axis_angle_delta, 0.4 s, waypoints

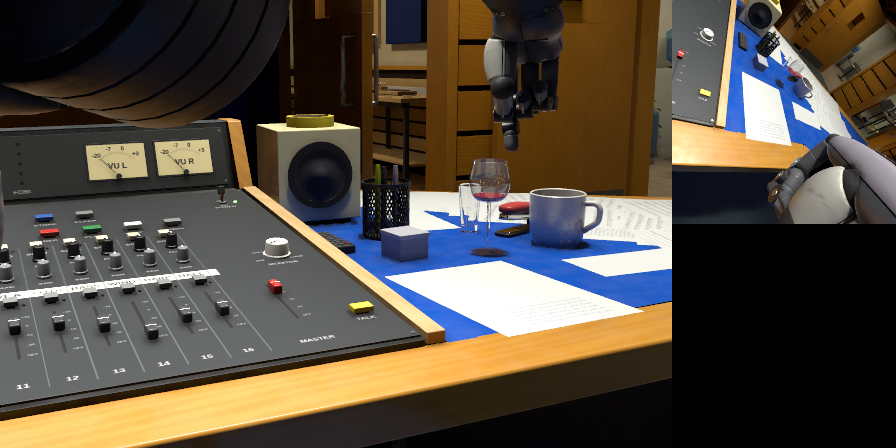R 497 -232 1030, 0 0 -100, 100 0 0, 0, tips 20 40 69, 14 45 106, 5 37 67, -9 34 59. Camera -170 -332 1092, 92 35 -20, 35 -94 -1

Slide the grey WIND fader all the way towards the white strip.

position: 0.0 1.8 -0.7; rotation: 0.02 -0.32 0.95 2.4; thumb: -0.2 -0.2 -0.1; index: 0.0 -0.4 -0.1; middle: 0.0 -0.1 -0.4; ring: 0.0 0.0 -0.4
